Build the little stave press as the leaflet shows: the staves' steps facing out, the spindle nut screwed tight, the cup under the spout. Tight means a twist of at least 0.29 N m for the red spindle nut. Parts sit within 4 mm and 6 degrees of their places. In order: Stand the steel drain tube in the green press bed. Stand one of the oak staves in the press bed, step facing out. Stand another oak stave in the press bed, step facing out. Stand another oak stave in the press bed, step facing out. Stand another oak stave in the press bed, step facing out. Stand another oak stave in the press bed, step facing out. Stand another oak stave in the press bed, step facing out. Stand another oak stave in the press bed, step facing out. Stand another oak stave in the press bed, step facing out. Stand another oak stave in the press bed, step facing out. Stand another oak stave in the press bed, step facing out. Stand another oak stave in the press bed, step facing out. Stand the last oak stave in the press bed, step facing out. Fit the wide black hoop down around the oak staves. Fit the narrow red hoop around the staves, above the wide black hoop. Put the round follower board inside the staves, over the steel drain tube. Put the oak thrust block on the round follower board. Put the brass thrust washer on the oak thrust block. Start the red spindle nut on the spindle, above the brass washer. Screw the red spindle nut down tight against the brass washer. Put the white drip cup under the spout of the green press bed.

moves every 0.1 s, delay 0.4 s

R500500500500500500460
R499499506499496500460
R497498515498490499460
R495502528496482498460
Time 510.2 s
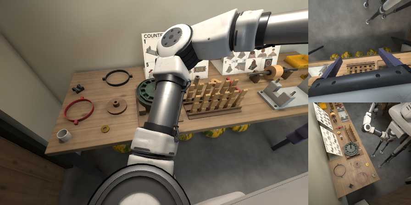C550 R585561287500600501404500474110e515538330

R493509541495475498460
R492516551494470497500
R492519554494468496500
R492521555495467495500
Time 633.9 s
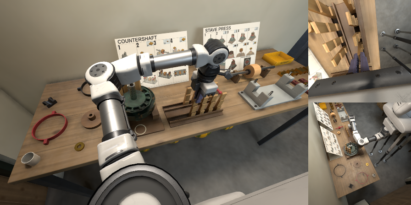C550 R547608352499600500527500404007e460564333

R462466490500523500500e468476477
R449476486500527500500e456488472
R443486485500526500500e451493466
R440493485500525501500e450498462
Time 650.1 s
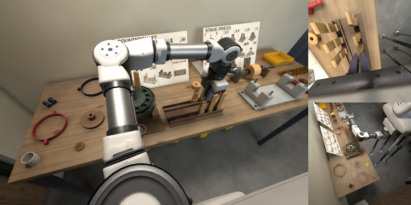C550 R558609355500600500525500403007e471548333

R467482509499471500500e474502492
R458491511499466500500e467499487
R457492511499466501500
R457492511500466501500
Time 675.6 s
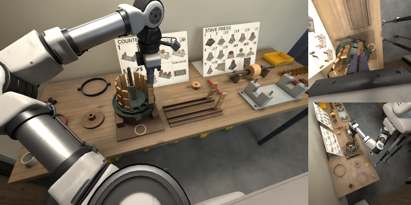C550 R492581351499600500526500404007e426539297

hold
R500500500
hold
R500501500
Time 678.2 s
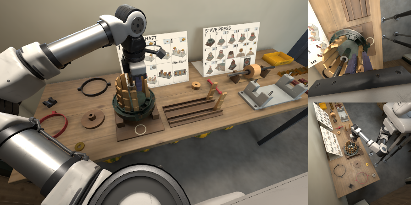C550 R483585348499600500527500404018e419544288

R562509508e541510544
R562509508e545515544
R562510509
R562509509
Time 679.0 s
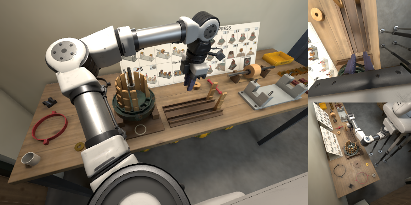C550 R537591355499600499527500404022e451542322

R558512508
R548513507
R534514505
R518512504
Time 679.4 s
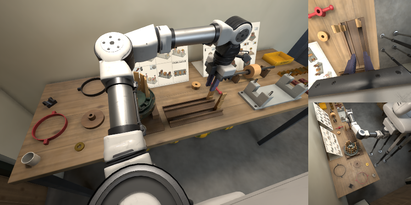C550 R563595359499600500527500404022e474543332

R507506502
hold
hold
hold
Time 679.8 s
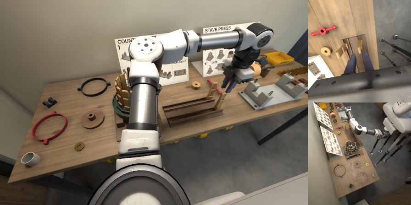C550 R581600361499600500526500404022e494546336

R500508500
R500516500
R500518500
R500515500
R500509499
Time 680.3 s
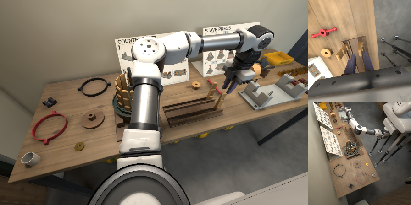C550 R581601362499600500527500404022e496547337

hold
R500500500
R500500500500500500478
hold
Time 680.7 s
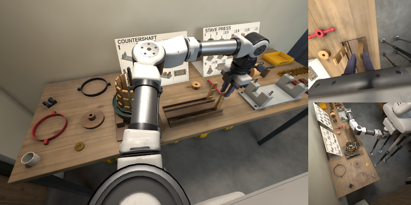C550 R582607362499600500527500404022e495550337

R500500500
hold
hold
hold
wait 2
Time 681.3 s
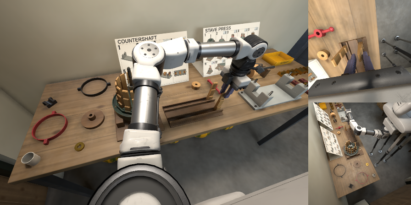C550 R582608361499600500527501404022e495550337

R500487500
R499473500
R497462500
R490460500500498500500
R469468498500494500500
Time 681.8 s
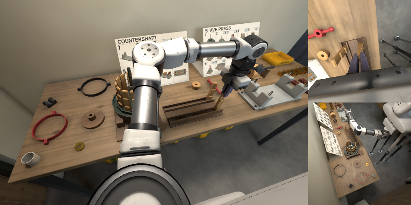C550 R582608361499600500527500404007e495550337

R448480495500491500500
R436489494499490500500
R435491494499490500500
R436492494499490500500
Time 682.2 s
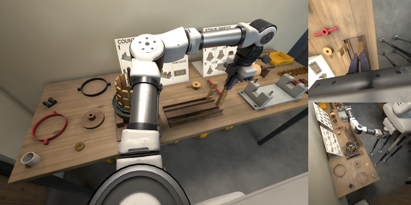C550 R581597361499600500527501404007e494544336

R435493493499491500500
R435493493499491501500
R435493494499490501500
R435492494500490501500e450502466
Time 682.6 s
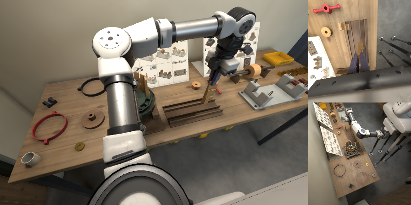C550 R556588359500600501540501408007e472539330

R434493493500490500500
R435493493500490500500
R435493494499490500500
R437495494499491500500
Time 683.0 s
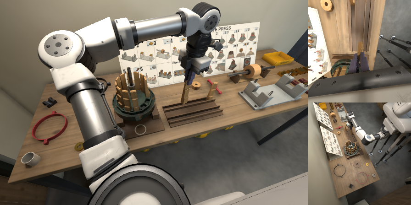C550 R533586356500600500550500414007e449537319

R442498494499491501500
R459505496500493501500
R478511498
R492510499
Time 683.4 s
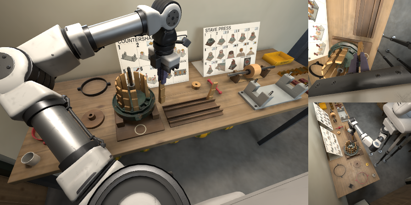C550 R506582353500600500562501422007e430539302

R498504500
hold
hold
R500504501
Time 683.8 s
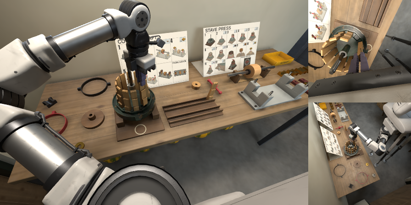C550 R485584351500600500571500429007e421542291

R500509501
R500512501
R500512500
R500511500
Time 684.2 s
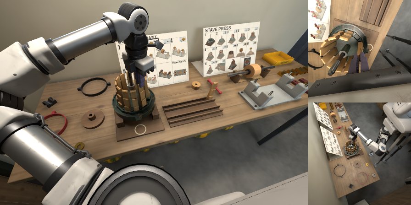C550 R485585351499600500571500429007e420542291

R500510500
R500506500
hold
hold
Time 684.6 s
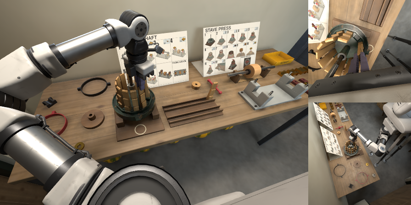C550 R485590351499600500571500429007e420544291

R500501500500500500514
R500501500500500500511
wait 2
R500500500
hold
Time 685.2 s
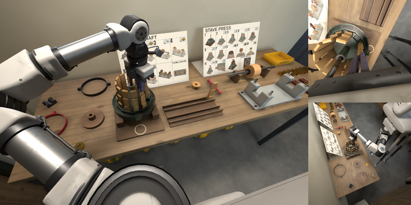C550 R485592351499600500571500429007e419545291

R500492500
R499481500
R512478504500502500504
R534486510500506500500
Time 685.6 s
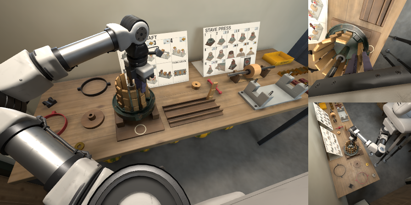C550 R485592351499600500571500429018e419545291

R553497516500509500500
R560505518500510500500
R562509519500510500500
R562510519500510500500
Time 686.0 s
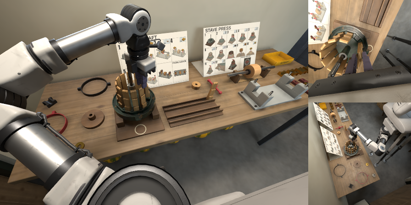C550 R488585353499600500569500428018e421543292

R562510519500510500500
R562510518501510500500
R563511518501510499500
R563511519501510499500
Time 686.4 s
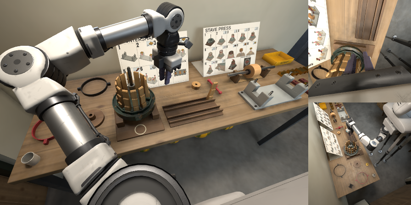C550 R509586359499600499560500420022e436540310

R562511520501510500500
R562511519501510500500
R561512519501510499500
R559514518501509499500
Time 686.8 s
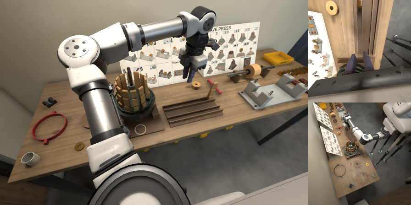C550 R538591368499600499546500411022e456542325

R550516516501508500500
R535516511501506500500
R519513507
R507507503
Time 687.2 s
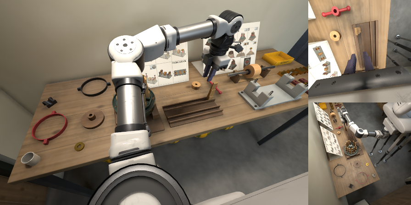C550 R564595376499600500533500406022e481546335

hold
hold
R499507500
R499515500500501500500
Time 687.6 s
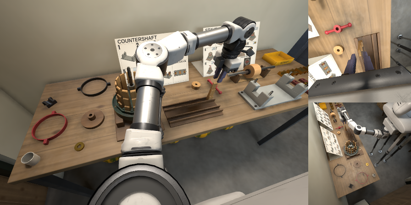C550 R577601380499600500526500404022e498550337

R499518500
R500515500
R500508500
R500503500
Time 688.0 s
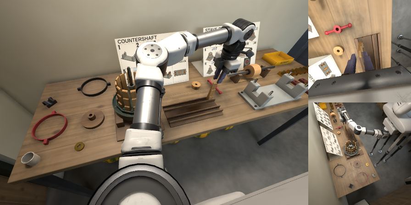C550 R577603380499600501526501404022e498551338

hold
R500500500500500500478
hold
hold
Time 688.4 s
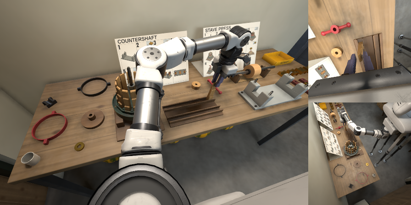C550 R576608380499600501526501403022e497554338

hold
hold
hold
hold
hold
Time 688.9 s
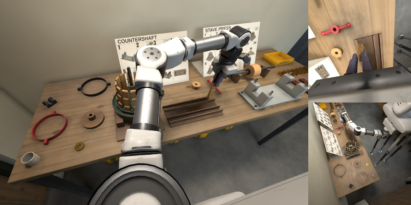C550 R577608380499600501526501403008e497554338

R500488500
R499476500
R499464500500499500500
R494461499500496500500
R476467495500490500500
R454479490500484500500
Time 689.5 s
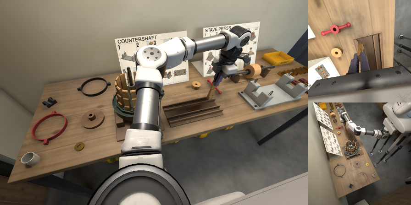C550 R576607380499600501526501403007e497553338

R442487487499480500500
R439490486499480500500
R440492485499480500500
R440493485499480500500
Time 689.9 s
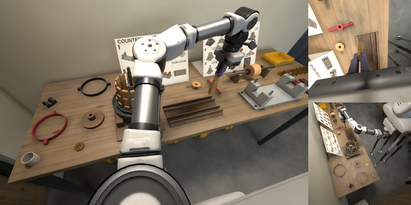C550 R572592379499600501532501405007e494546336

R440492486499479500500
R440492486499479501500e450494473
R440492486499480501500e452495470
R440493486499480500500e453504470
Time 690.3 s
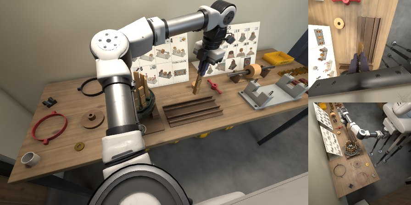C550 R548587373500600501557501418007e470540330

R440493486499480500500e455510469
R440494486499480500500e458508466
R442495487499480500500e463502463
R446498487500482501500e469500464
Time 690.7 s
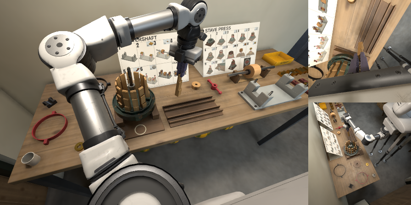C550 R527585368499600500576501435007e449537319

R463505491500488501500
R481511495500494500500
R494510499
hold
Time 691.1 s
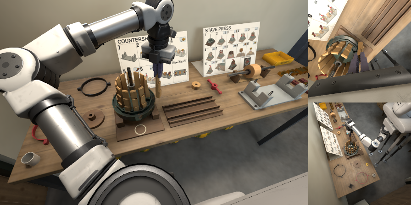C550 R499582361500600500593500463007e431540305

hold
hold
R500504500500499501500
R499509500500498501500
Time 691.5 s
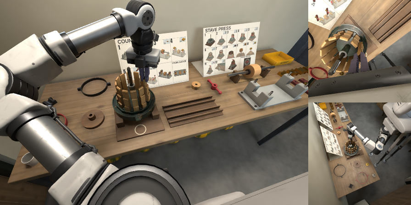C550 R489584359500600500596500474007e425541297

R500511500
R500511500
R500511500
R500510500
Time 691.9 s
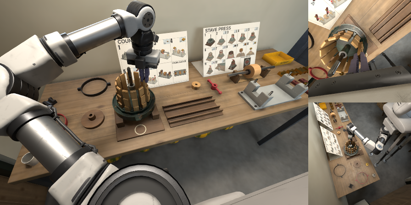C550 R489586359499600500597501474007e425542298

R500506500
hold
hold
R500501500500500500514
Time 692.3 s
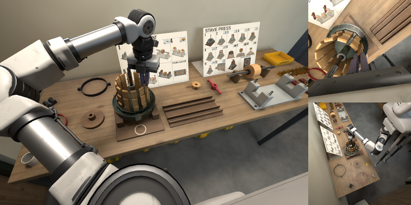C550 R489590359499600500597501475007e424543298

R500501500500500500511
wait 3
R500500500
R500498500
R500490500
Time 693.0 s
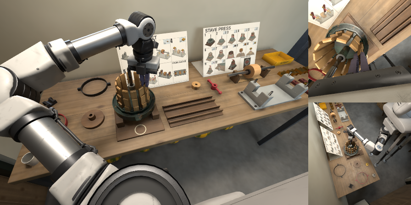C550 R489592359499600500597501475007e424544298

R500480500
R500467500
R500458500
R500454501
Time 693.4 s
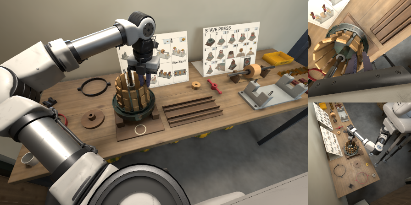C550 R489591359499600500597501475018e424544298

R500457501
R500466500
R500477500
R499488500
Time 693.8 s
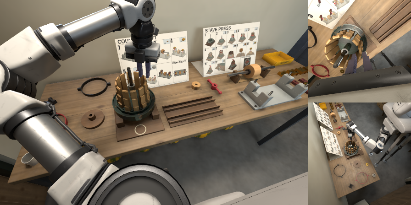C550 R489577359499600500597501475018e426538297

hold
R500500500
hold
B501501500
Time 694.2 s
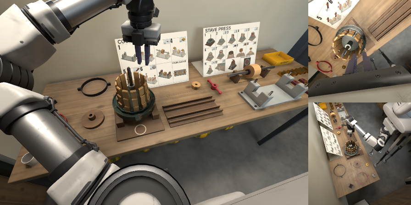C550 R489564359499600500597501475018e429532297

B508505500
B520512500
B534521500
B544527499
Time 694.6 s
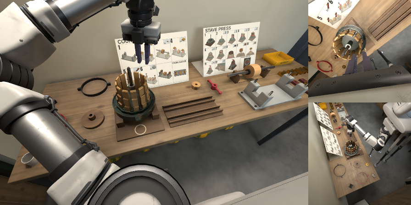C550 R489564359499600500597501475018e430531297

B548530499
B545528499
B537523500
B524515500
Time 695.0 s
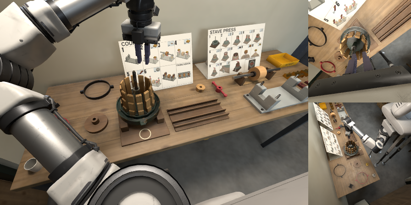C550 R489564359498600500597502475018e431531295

hold
hold
hold
hold
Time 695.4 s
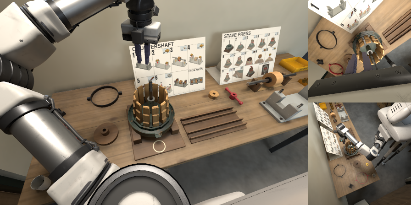C550 R489564359499600500597501475018e430531296

hold
hold
hold
R493501502500494500514
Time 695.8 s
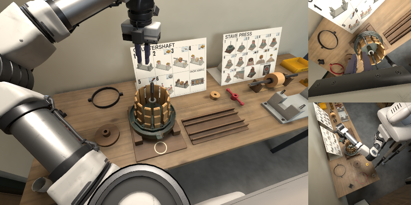C550 R489564359499600500597501475018e429532297

R483505504499486500500
R470514507499477500500
R462524509499471500500
R456533511498468500500
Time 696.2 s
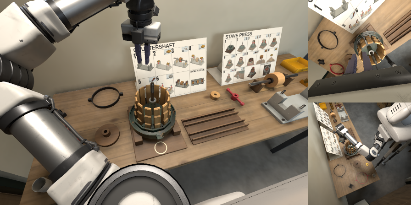C550 R489564359499600500597501475018e430532297

R454537511498467500500
R453538511499467500500
R453538511499466499500
R453538511499466499500
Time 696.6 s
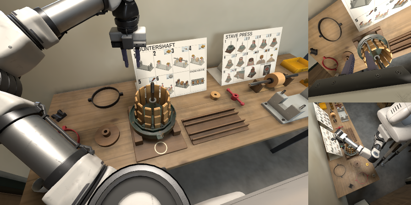C550 R478569361499600498600501504032e426532292

R453539511499467499500
R454538512499467500500
R454538512499466499500
R454538512500467499500
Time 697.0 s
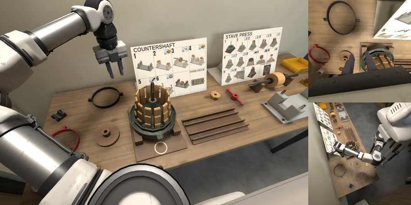C550 R456587366502600495583501556032e421538287

R453539512500467499500
R453539512500467499500
R454540512500467499500
R456540512500468499500
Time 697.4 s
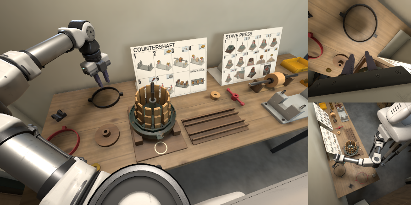C550 R439600371505600495553501585032e417544285

R460538511500471499500
R471532509500479500500
R482524506500487501500
R493513503501494501500
